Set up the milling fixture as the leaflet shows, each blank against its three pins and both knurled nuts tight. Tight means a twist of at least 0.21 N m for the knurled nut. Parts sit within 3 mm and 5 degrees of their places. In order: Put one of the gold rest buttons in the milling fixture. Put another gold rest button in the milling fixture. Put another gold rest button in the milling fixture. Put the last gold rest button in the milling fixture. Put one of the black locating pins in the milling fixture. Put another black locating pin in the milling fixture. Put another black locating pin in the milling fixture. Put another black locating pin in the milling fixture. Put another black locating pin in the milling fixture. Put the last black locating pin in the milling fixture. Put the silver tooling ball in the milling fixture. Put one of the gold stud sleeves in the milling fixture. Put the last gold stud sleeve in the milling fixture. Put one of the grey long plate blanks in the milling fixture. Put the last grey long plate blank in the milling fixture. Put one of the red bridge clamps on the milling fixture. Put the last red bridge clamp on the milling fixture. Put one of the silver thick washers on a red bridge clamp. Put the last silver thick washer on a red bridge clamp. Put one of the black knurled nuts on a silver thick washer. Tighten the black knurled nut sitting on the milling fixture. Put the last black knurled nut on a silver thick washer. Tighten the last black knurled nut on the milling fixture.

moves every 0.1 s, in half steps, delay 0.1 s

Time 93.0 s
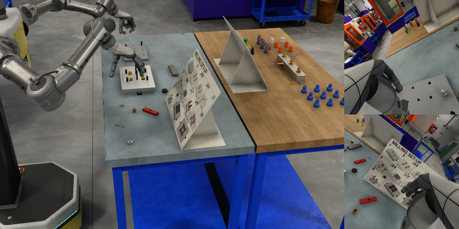C532 R451690634500600500599500517104t509490633i525612635m507613635r489613631e390671557 L431722828504600502413505452010t517468622i518430623m507453580r489457571e321678841

L473578575
L484586537
L494576510
L498556499
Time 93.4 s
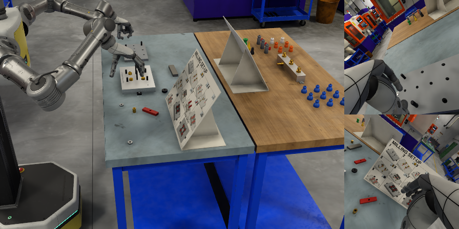C532 R451690634500600500599500517104t509490633i525612635m507613635r489613631e390671557 L428739839504600502413505451010t517468622i518430623m507453580r489457571e315683841

L497528497
L497508497
hold
hold
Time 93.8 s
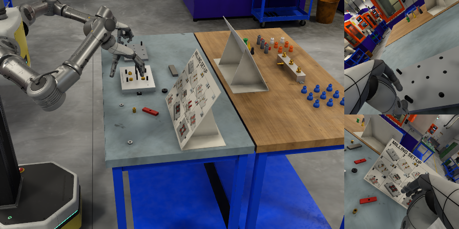C532 R451690634500600500599500517104t509490633i525612635m507613635r489613631e390671557 L428743838505600503413505451010t517468622i518430623m507453580r489457571e315686841

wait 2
L500496498
L499496496
L499498496
hold
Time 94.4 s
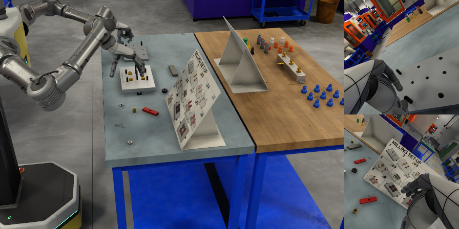C532 R451690634500600500599500517104t509490633i525612635m507613635r489613631e390671557 L428743838505600503413505451010t517468622i518430623m507453580r489457571e315686841

hold
hold
L498510499
L498522499
L498522499
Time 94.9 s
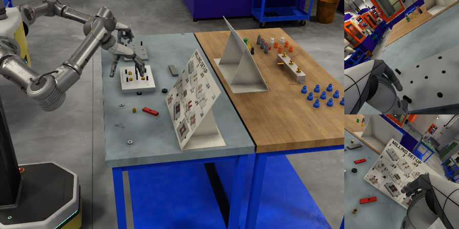C532 R451690634500600500599500517104t509490633i525612635m507613635r489613631e390671557 L428745838505600503413505451010t517468622i518430623m507453580r489457571e315688840

L498516499
hold
hold
hold
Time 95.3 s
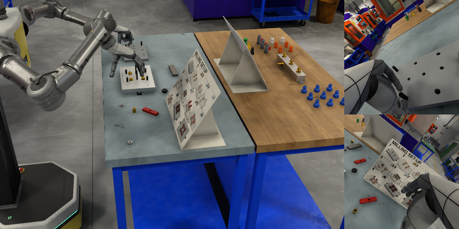C532 R451690634500600500599500517104t509490633i525612635m507613635r489613631e390671557 L428748838505600503413505451010t517468622i518430623m507453580r489457571e315689840

Lt500496500i500503500
Lt501495500i500505500
Lt501495500
Lt501495500i501505500
Lt501495500i501505500
